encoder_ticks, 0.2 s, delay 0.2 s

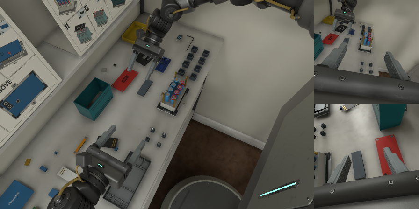R joints 74 37 -108 63 -31 46 -143, 588 -213 915, -5 79 -62, 100 6 -1, 72. L joints 60 51 -99 118 0 12 -126, 420 60 1037, 9 -97 -20, -100 -10 0, 82. Torso joints 843. Base. Camera 239 205 1585, 27 -43 -86, -83 -56 2
2885,2465,824,2766,1691,2568,426,72,2734,2624,917,3386,2046,2184,617,82,843,0,0,2048

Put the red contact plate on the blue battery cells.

2871,2355,779,2556,1711,2678,417,72,2734,2623,917,3387,2046,2183,617,82,843,0,0,2048
